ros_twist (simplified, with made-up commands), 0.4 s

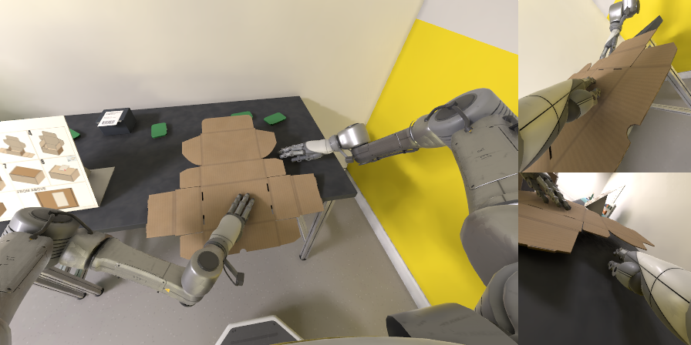R 692 -286 826, 8 25 -96, 32 91 26, 39, tips 30 105 101, 29 155 104, 5 165 110, -19 153 110. L 456 9 808, 42 -8 -90, -78 48 -40, 39, tips 31 -106 99, 29 -155 104, 5 -166 110, -19 -154 109. Base. Camera 133 -13 1449, 66 -10 -75, -15 -99 0

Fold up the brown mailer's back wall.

right_twist: {linear: {x: 0.004, y: 0.066, z: 0.006}, angular: {x: 0.00, y: 0.00, z: 0.00}}
right_gripper: {position: 0.039}
right_thumb: {thumb_x: 0.000, thumb_y: 0.000, thumb_z: 0.000}
right_index: {index_x: 0.000, index_y: 0.000, index_z: 0.000}
right_middle: {middle_x: 0.000, middle_y: 0.000, middle_z: 0.000}
right_ring: {ring_x: 0.000, ring_y: 0.000, ring_z: 0.000}
left_twist: {linear: {x: -0.001, y: 0.000, z: -0.001}, angular: {x: 0.00, y: 0.00, z: 0.00}}
left_gripper: {position: 0.047}
left_thumb: {thumb_x: 0.001, thumb_y: 0.003, thumb_z: 0.003}
left_index: {index_x: 0.000, index_y: 0.000, index_z: 0.000}
left_middle: {middle_x: 0.000, middle_y: 0.000, middle_z: 0.000}
left_ring: {ring_x: 0.000, ring_y: -0.001, ring_z: 0.000}
cmd_vel: {linear: {x: 0.000, y: 0.000}, angular: {z: 0.000}}
